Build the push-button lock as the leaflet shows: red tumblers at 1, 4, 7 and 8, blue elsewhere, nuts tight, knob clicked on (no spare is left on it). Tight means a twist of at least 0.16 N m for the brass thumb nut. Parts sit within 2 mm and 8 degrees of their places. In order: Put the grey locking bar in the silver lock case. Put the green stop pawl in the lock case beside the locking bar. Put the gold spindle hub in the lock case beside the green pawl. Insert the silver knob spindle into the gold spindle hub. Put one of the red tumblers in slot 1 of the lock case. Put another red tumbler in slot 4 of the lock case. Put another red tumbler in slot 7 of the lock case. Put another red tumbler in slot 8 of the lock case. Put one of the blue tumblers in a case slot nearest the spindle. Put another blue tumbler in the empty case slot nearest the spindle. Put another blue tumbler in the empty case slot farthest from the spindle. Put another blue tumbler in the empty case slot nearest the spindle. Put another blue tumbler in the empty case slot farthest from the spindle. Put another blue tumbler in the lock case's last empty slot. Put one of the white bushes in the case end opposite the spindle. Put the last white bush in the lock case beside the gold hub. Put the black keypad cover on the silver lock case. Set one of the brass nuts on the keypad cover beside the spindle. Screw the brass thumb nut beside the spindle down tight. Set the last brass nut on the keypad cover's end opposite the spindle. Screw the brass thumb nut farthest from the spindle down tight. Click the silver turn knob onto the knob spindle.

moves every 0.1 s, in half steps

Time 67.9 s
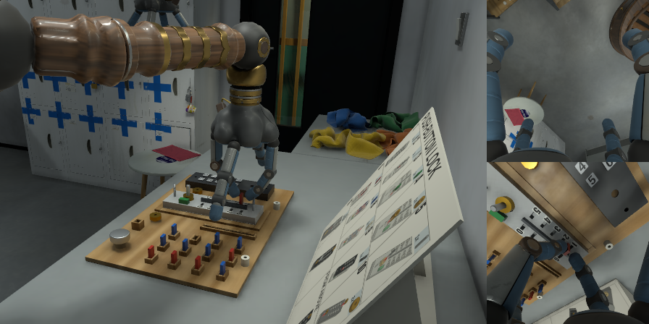C520 R503590442500600500595500468012t500485679i644500659m500516679r356500659e427514370 L435534584500600500494500400195t500610679i610500679m500390679r390500679e434474481

Rr498500499
hold
R498500500
R498502500500496500500
R496502499500494500500r499500499
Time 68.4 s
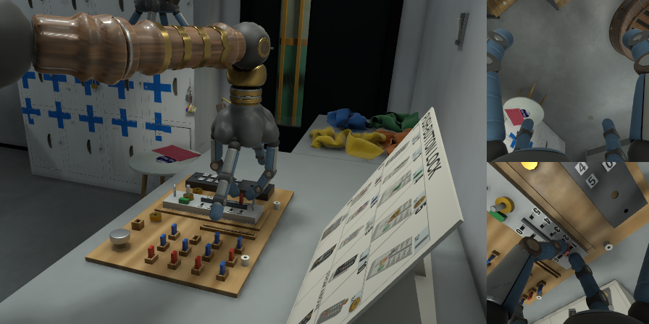C520 R503590442500600500595500470011t500485679i645500658m500515679r355500659e427514370 L435534584500600500494500400195t500610679i610500679m500390679r390500679e434474481

hold
hold
hold
Rt500505500m500495500
hold
Rt500506500m500494500
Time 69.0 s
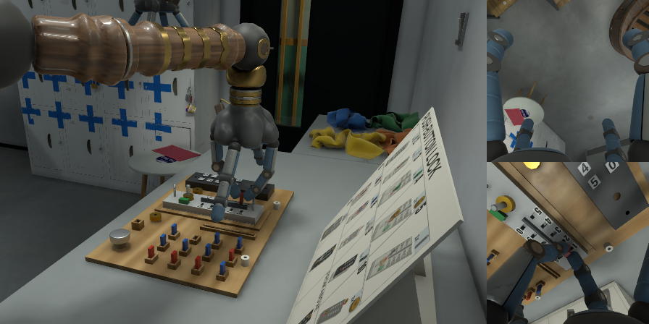C520 R503590442500600500596500471004t500489679i645500658m500512679r356500659e427514370 L435534584500600500494500400195t500610679i610500679m500390679r390500679e434474481

Rt500506500m500494500
Rt500502499m500497498
R498500498t500502497i496500503m500495496r501500501
Ri494500505r502500502
Rt500502498i493500505m500496497r503500502
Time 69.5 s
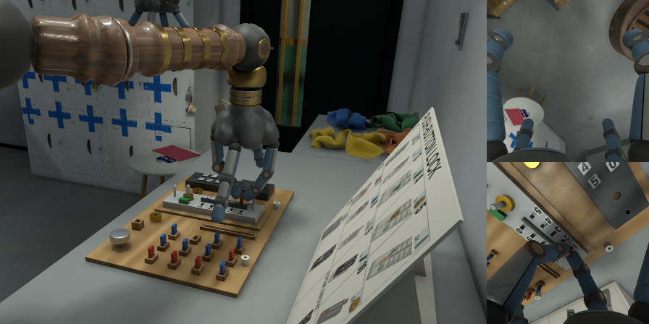C520 R503590442500600500596500471002t500490679i641500661m500511679r357500660e427514370 L435534584500600500494500400195t500610679i610500679m500390679r390500679e434474481

Ri495500504m500497498r503500502
R498496500
R502492498500504498500i498500502r505500504
R504492499
R507496497500504500500
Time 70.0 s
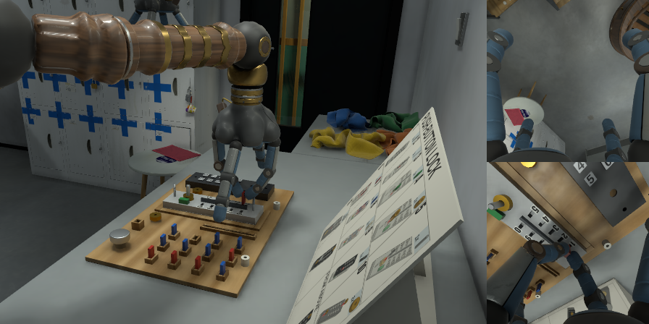C520 R504590442500600500595500469002t500490679i637500665m500511679r363500665e427514370 L435534584500600500494500400195t500610679i610500679m500390679r390500679e434474481

R507498497
R502498498500502500500
hold
hold
R496500499
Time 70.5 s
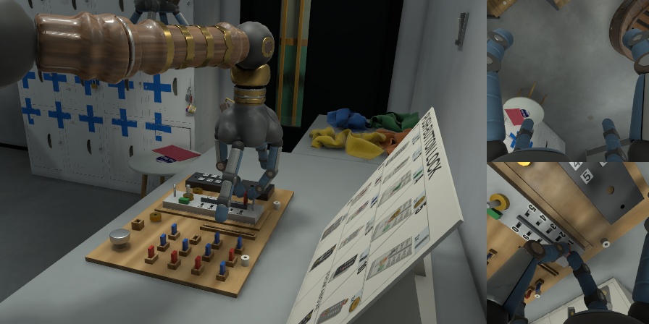C520 R505590442500600500595500468002t500490679i636500665m500511679r364500666e428514371 L435534584500600500494500400195t500610679i610500679m500390679r390500679e434474481

R496502499
hold
R498500498
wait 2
R496500499
R496502499
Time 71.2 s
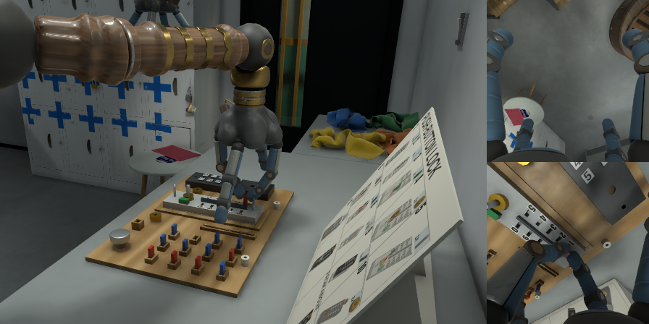C520 R505590441500600500595500468002t500490679i636500665m500511679r364500666e428514371 L435534584500600500494500400195t500610679i610500679m500390679r390500679e434474481

R498502500
hold
R498500500
hold
hold
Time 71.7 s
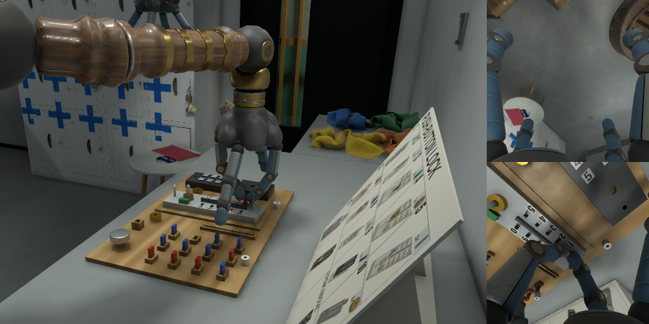C520 R505591442500600500595500468002t500490679i636500665m500511679r364500666e428514371 L435534584500600500494500400195t500610679i610500679m500390679r390500679e434474481

hold
R496506499
R496512499
R498510498
hold
hold
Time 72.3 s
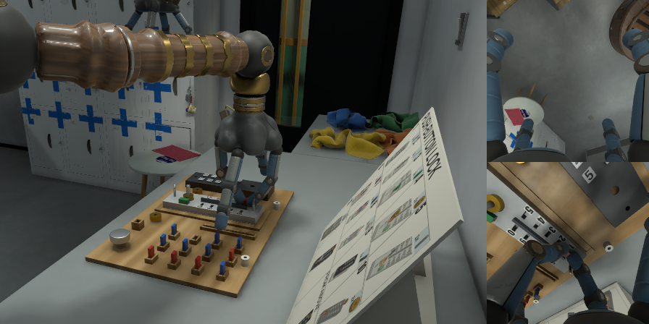C520 R505593441500600500595500468002t500490679i636500665m500511679r364500666e427516371 L435534584500600500494500400195t500610679i610500679m500390679r390500679e434474481

hold
Rt500501499m500498499
Rt500501500m500499500
Rt500499500m500501500
Rt500498500m500502500
Rt500497500m500503500
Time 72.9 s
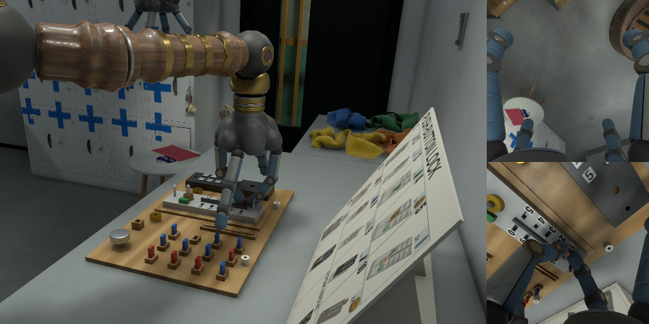C520 R505593441500600500595500468005t500488679i636500665m500512679r364500666e427516371 L435534584500600500494500400195t500610679i610500679m500390679r390500679e434474481

hold
Ri504500497m500502500r496500497
Rt500499500i507500495r493500494
R496490499i507500494r492500494
R496474499i505500495r494500495e505486505
